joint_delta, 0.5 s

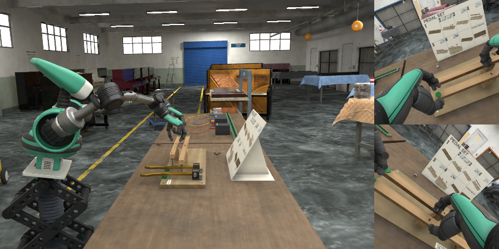R joints 136 20 -122 86 87 -66 79, 628 -65 986, -1 0 -100, 97 -24 -1, 31, tips 15 23 124, 24 70 125, 7 70 125, -10 40 61, -22 40 56. L joints 104 40 -80 78 87 -63 33, 665 119 999, -8 -30 -95, -98 21 2, 29, tips 15 -25 124, 23 -69 126, 7 -69 124, -10 -41 59, -22 -40 53. Torso joints 183. Base. Camera 334 -1756 1376, 20 96 -18, 98 -21 -2

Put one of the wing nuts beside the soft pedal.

R502501502500502497497499t500501501i500500500m500500500r500500504l500499504 L517674454666392469616501t500501500m500500501r500501506l501501504 B500500500
